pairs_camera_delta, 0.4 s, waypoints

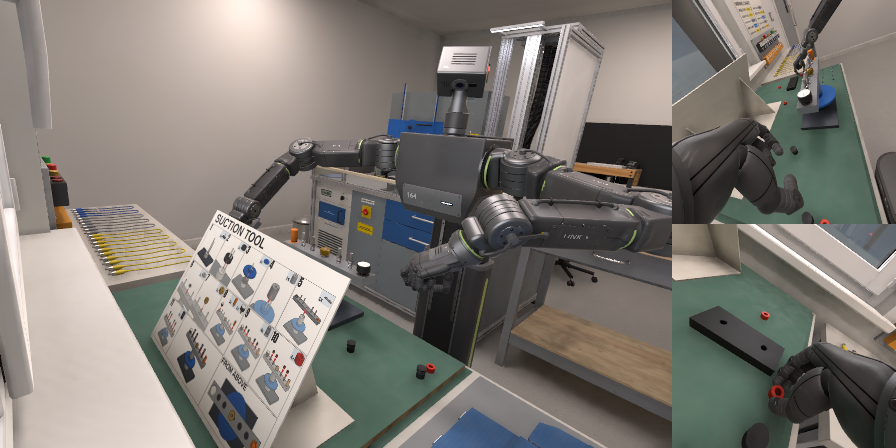R -349 134 1079, 3 99 14, -77 11 -62, 13, tips 13 25 104, 20 50 105, 6 51 105, -8 34 53, -18 33 47. L 171 129 674, -2 86 51, 97 14 -19, 17, tips 14 -19 90, 14 -60 92, 5 -37 62, -8 -34 55, -18 -33 50. Base. Camera 1273, 8 -96 -27

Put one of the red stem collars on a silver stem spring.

R: position x=+1 y=-30 z=-6 grip=-13 thumb thumb_x=+1 thumb_y=+4 thumb_z=-1 index index_x=-1 index_y=-2 index_z=-1 middle middle_x=+0 middle_y=-1 middle_z=-1 ring ring_x=+0 ring_y=+0 ring_z=+1 little little_x=+0 little_y=+0 little_z=+0 | L: position x=+0 y=+0 z=+0 grip=-1 thumb thumb_x=-1 thumb_y=+0 thumb_z=+0 middle middle_x=+0 middle_y=+0 middle_z=+0 ring ring_x=+0 ring_y=+0 ring_z=+0 little little_x=+0 little_y=+0 little_z=+0 | base forward=+0 left=+0 turn_left=+0.0
